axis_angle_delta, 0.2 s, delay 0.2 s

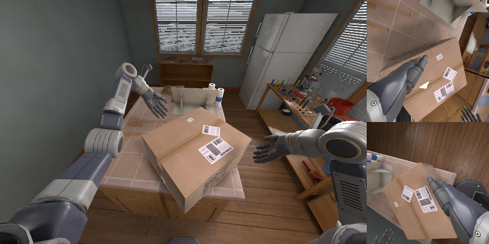R 426 -247 1320, 62 71 -33, 10 -49 -87, 29, tips 56 104 74, 27 143 97, 4 153 102, -18 145 97, -40 123 85. L 630 70 1321, -39 -86 -33, -49 -11 87, 30, tips 55 -104 74, 27 -144 97, 4 -153 102, -17 -142 101, -40 -123 85. Base. Head 0 41. Camera 117 -2 1672, 75 0 -66, 0 -100 0

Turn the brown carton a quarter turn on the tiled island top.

right position: 0.1 0.0 0.0; gripper: 2.9; thumb: -0.1 0.0 0.0; index: 0.0 0.0 0.0; middle: 0.0 0.0 0.0; ring: 0.0 0.0 0.0; little: 0.0 0.0 0.0
left position: 0.1 -0.1 -0.1; rotation: -0.57 0.77 -0.29 0.1; thumb: 0.0 0.0 0.0; index: 0.0 0.0 0.0; middle: 0.0 0.0 0.0; ring: 0.0 -0.3 -0.4
base: 0.0 -9.9 8.2
head: 0.0 -0.1
